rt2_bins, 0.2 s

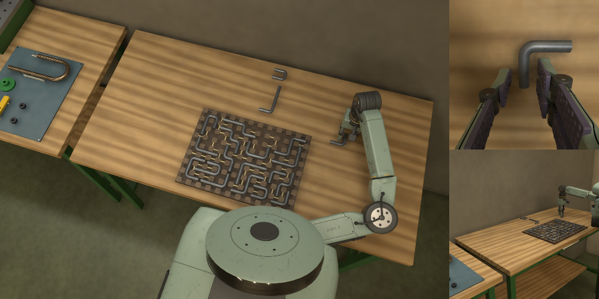R 717 -200 30, 0 -1 -100, 2 100 -1, 30. Base. Camera 8 12 1332, 36 15 -92, 31 -95 -3

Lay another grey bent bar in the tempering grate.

0 128 128 122 128 128 128 191 128 128 128
